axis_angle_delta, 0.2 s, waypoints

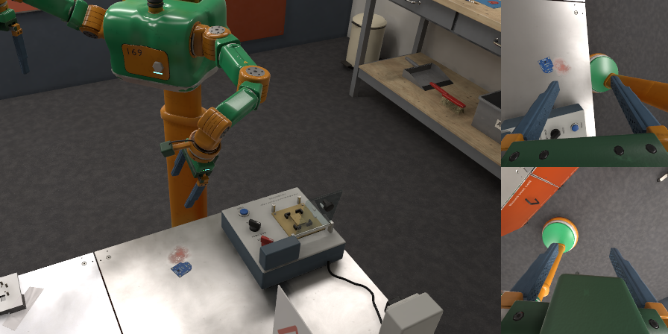R 347 -252 414, 0 0 -100, 0 -100 0, 80. L 414 226 223, -9 -39 -91, -66 -66 35, 80. Camera 1234 627 986, -76 -22 -61, -31 95 4

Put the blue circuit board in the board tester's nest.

right position: 0.0 0.0 0.0; rotation: 0.99 0.14 -0.06 0.1
left position: 3.7 0.6 0.3; rotation: 0.83 -0.03 0.56 22.7
